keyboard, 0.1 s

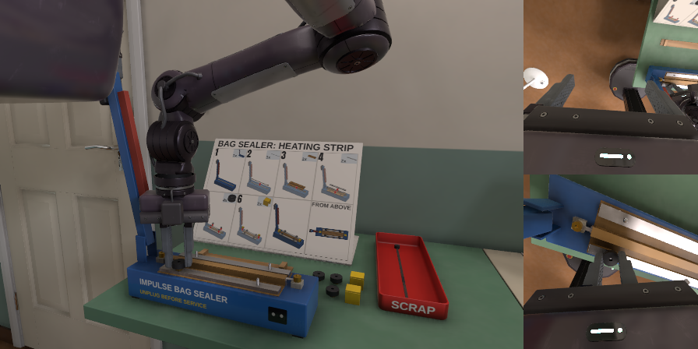R -147 254 547, 0 100 0, 100 0 8, 22. L -388 -60 804, 0 100 0, 94 0 -34, 110. Base. Camera 341, 0 18 98, 100 0 0

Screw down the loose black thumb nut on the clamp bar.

R> z10
